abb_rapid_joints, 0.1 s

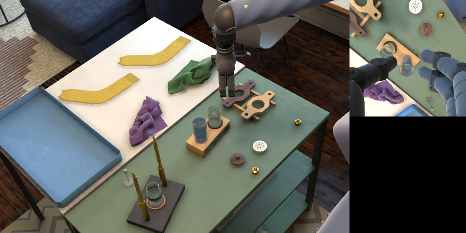R joints 129 24 -128 99 -65 32 16, 777 -144 339, 0 0 -100, -80 60 0, 34, tips 0 -29 176, 15 28 178, -15 28 178. Torso joints 683. Camera -234 614 1576, 60 -31 -73, -56 -82 -11
MoveAbsJ [129.0,24.4,-128.1,99.0,-65.3,32.0,16.4], vmax, fine, tool0;
g_MoveTo 34.4;
Set_thumb [0.0,-29.0,176.4];
Set_index [15.2,28.1,178.3];
Set_middle [-15.2,27.6,177.6];
Set_torso [683.4];

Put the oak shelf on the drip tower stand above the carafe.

MoveAbsJ [128.2,27.5,-128.7,98.0,-67.6,30.8,3.1], vmax, fine, tool0;
Set_thumb [0.0,-29.0,176.1];
Set_index [15.2,28.0,178.4];
Set_middle [-15.2,28.0,177.7];
